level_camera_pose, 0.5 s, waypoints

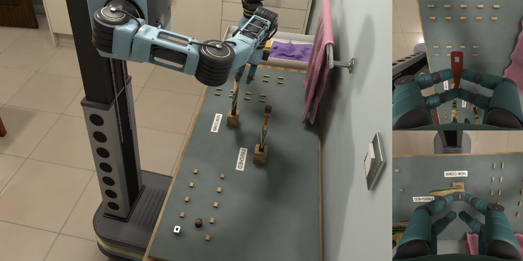R 176 749 1132, -18 98 5, 24 0 97, 15, tips 18 -14 131, 19 17 131, -19 10 130, -19 -10 129. L 205 740 1312, 0 100 0, 97 0 -23, 7, tips 19 11 109, 19 -13 109, -19 -5 107, -19 6 107. Base. Camera 976, 1 66 75, 100 -2 0
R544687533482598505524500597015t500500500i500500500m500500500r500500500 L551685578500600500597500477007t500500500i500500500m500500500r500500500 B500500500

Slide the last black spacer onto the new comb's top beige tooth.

R544690533481598505524500597000t500503499i499495499 L551685578499600500597501477000t500494497i500508495m500507495r500493495
